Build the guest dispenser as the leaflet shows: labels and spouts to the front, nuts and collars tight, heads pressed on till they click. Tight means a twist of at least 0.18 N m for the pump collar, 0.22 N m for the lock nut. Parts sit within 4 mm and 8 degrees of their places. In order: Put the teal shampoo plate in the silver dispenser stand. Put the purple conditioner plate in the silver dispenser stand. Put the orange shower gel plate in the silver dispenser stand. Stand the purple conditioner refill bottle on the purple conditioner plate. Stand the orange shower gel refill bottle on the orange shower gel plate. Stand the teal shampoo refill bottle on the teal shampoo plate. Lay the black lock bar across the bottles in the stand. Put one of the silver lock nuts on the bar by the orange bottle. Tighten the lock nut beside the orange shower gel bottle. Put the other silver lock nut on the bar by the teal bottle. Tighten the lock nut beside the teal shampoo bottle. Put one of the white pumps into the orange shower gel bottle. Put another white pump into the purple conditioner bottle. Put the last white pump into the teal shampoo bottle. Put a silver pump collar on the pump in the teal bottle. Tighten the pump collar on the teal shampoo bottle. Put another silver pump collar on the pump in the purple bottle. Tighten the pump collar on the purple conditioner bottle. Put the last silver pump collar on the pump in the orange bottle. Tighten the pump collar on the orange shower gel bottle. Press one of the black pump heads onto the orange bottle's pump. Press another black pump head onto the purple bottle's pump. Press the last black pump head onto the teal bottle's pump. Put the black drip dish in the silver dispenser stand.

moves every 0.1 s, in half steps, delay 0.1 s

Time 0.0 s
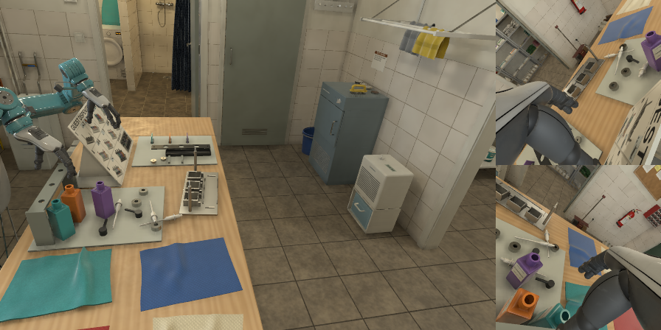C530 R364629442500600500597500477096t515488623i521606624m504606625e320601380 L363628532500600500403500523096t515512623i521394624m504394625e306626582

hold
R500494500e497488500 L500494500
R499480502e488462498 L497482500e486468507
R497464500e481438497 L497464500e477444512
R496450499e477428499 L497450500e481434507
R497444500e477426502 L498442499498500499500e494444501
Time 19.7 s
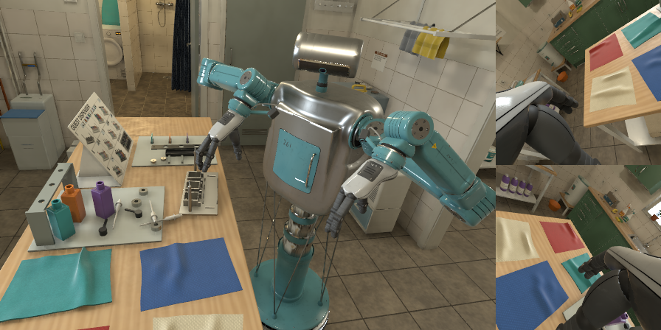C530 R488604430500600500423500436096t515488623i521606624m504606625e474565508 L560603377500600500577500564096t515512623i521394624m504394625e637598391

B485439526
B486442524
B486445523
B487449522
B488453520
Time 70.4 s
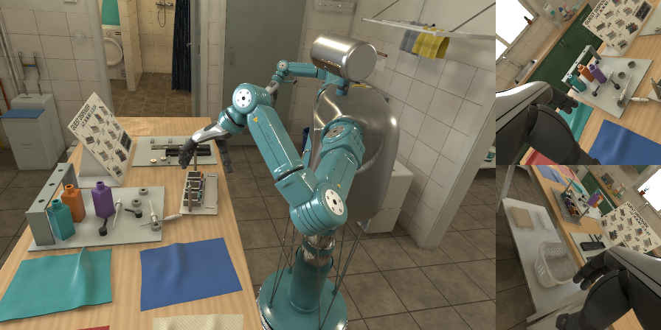C530 R543638648500600500424500434051t515514624i521580626m504580625e615584633 L477603421500600500598500481096t515512623i521394624m504394625e543599373

B505534426
B504533429
B504531433
B504530437
B503528442
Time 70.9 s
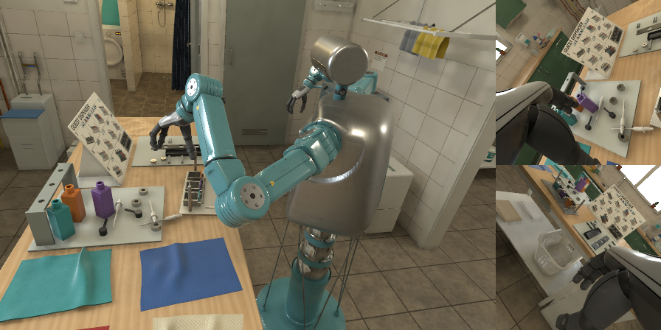C530 R579637640500600500409500458051t515514624i521580626m504580625e645584605 L453603439500600500589500454096t515512623i521394624m504394625e503599376

B503525447
B503522452
B502519458
B501516465
B501514471
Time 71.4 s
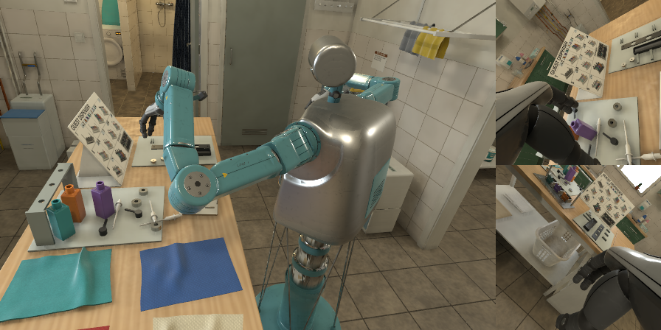C530 R601638629500600500403500476051t515514624i521580626m504580625e660584580 L440603456500600500579500438096t515512623i521394624m504394625e475599384

B501511477
B501507484
B500504491
hold
hold
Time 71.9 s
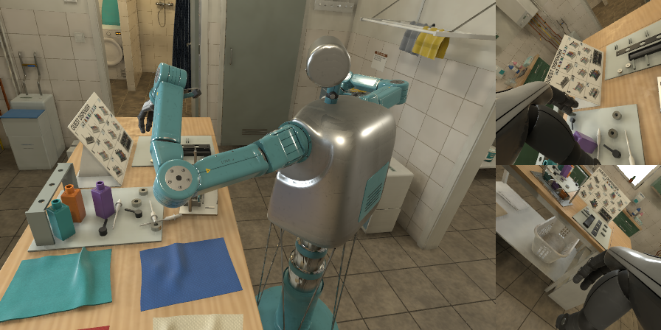C530 R609638624500600500402500482051t515514624i521580626m504580625e665584570 L436603462500600500575500433096t515512623i521394624m504394625e465599389

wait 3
Li501500500
Lm501500500
Li502500500m502500500
hold
hold
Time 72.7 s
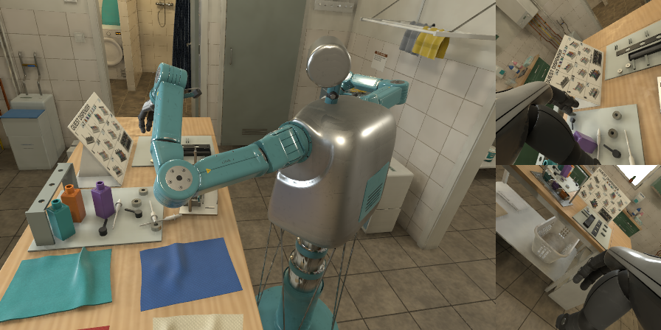C530 R609638624500600500402500482051t515514624i521580626m504580625e665584570 L436603462500600500575500433096t515512623i523395624m506394625e465599389

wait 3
L496504499500496500500m500501500
L488510498500490500500t500498501i501502501m500503500
L477518499500482500500t500495502i500505502
L466522500500474500500t500498501i500505501
L459528499500470500500t500497501i500502501
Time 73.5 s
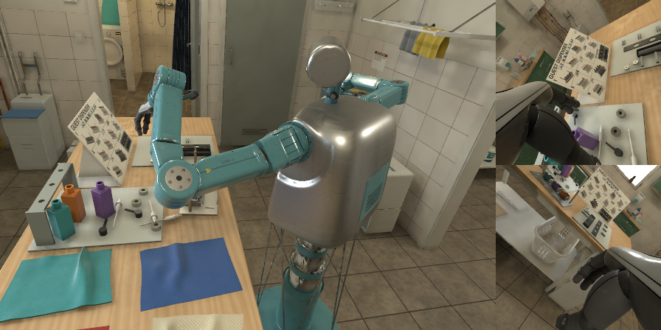C530 R609638624500600500402500482051t515514624i521580626m504580625e665584570 L433606461500600500581500441096t515509624i524397625m506396625e465599389

L454530498500466500500t500488502i500505501m500507500
L456532497500464500500t500498500i500501500m500502500
L457532498499464502500t500497500i500503500m500505500
L456534500499464502500t500500499i500502499m500504500
L455534501500464503500
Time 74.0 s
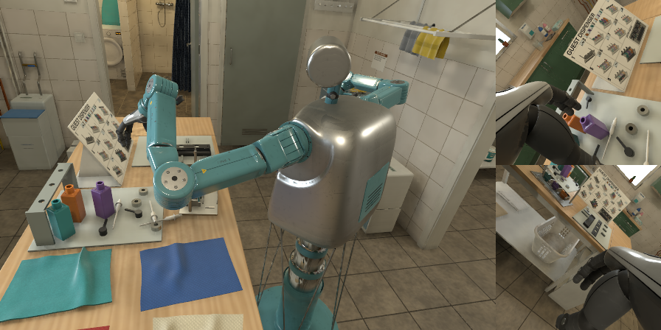C530 R609638624500600500402500482051t515514624i521580626m504580625e665584570 L421614461501600500595499469087t515504625i523402626m506401625e463603393

L453534500500464503500t500497500i500503500m501505500
L454532498500464500500t500497500i500504500m501505500
L455530501500464500500t500497500i500504500m500505500
L453530503499464502500t500497500i500504500m500505500
L453532500499466502500t500497500i500504500m500505500
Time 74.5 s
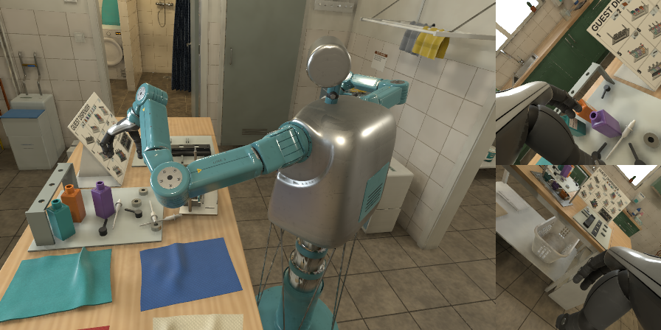C530 R609638624500600500402500482051t515514624i521580626m504580625e665584570 L409622461501600500600499502075t516499625i523408626m506409625e460608401

L454534498499466502500t500497500i500504500m500505500
L454532496502464501500t500497500i500504500m500505500
L454528496502464501500t500495500i500504500m500505500
L454530496499464502500t500496500i500504500m500504500
L454530498499464502500t500495500i500504500m500505500
